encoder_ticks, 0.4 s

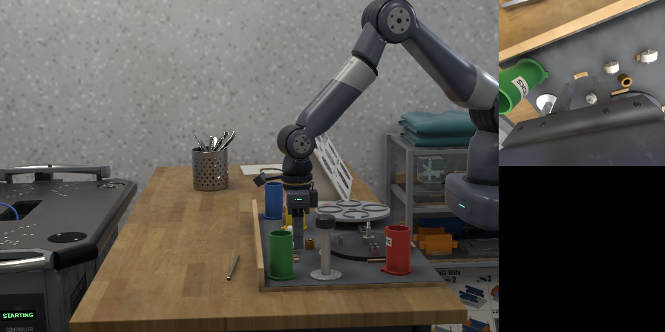R joints -14 59 75 1 46 18, 563 128 60, -1 1 -100, -7 -100 -1, 40. Torso joints 520. Base. Camera 752 1704 534, -5 -98 -19, -100 6 -3
1889,2719,2897,2055,2577,2250,40,520,0,0,2048

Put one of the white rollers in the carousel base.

1909,2710,2907,2124,2593,2332,43,520,0,0,2048
